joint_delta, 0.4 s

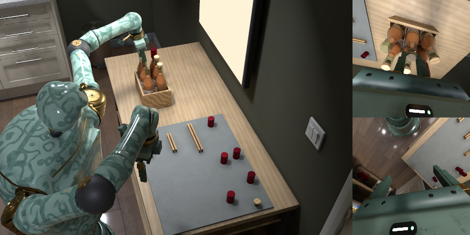R joints 135 5 -96 98 158 -101 119, 346 45 1180, 0 0 -100, 0 100 0, 110. L joints 84 127 -76 76 133 -104 13, 99 763 1083, 15 8 -99, -50 86 -1, 27. Torso joints 335. Base. Camera 632 -703 2161, -18 70 -69, 97 23 -1

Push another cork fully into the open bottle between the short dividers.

R500498500498501499500500 L508499486502492512495473 B500500500
